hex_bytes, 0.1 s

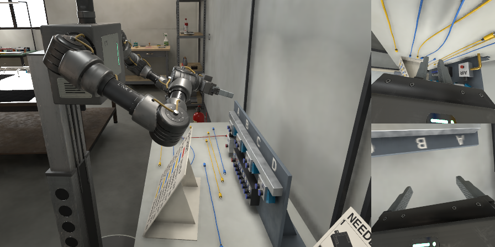R 155 299 1128, 86 36 36, -38 0 92, 110. L -28 625 1499, 27 71 -65, 95 -10 29, 24. Base. Camera 731, 0 37 93, 100 0 0

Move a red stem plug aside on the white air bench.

8008008008008008000008757CF7C18947FC8A4C92800800800
